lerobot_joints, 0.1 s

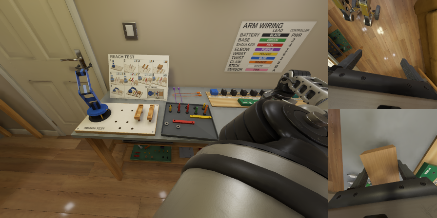R joints 107 130 -98 62 -102 90 -134, -22 -737 58, 0 0 -100, 92 -39 0, 76. L joints 20 113 20 124 -46 109 -139, 236 327 343, 0 0 -100, 0 100 0, 110. Torso joints 372. Base. Head -48 40. Camera 96 -64 455, 51 -57 -64, -75 -67 0
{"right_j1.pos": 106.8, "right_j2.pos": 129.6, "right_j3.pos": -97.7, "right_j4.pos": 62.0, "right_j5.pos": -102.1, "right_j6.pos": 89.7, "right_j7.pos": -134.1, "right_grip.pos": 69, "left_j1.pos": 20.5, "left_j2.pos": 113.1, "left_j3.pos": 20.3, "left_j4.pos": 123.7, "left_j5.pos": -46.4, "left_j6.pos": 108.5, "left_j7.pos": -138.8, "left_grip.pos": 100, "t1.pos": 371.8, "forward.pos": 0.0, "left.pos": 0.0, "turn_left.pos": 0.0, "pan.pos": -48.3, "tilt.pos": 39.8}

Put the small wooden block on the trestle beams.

{"right_j1.pos": 106.5, "right_j2.pos": 131.6, "right_j3.pos": -95.2, "right_j4.pos": 73.0, "right_j5.pos": -102.8, "right_j6.pos": 93.7, "right_j7.pos": -130.8, "right_grip.pos": 60, "left_j1.pos": 20.6, "left_j2.pos": 112.9, "left_j3.pos": 20.2, "left_j4.pos": 123.9, "left_j5.pos": -46.5, "left_j6.pos": 108.5, "left_j7.pos": -138.7, "left_grip.pos": 100, "t1.pos": 372.9, "forward.pos": 0.0, "left.pos": 0.0, "turn_left.pos": 0.0, "pan.pos": -48.2, "tilt.pos": 39.8}
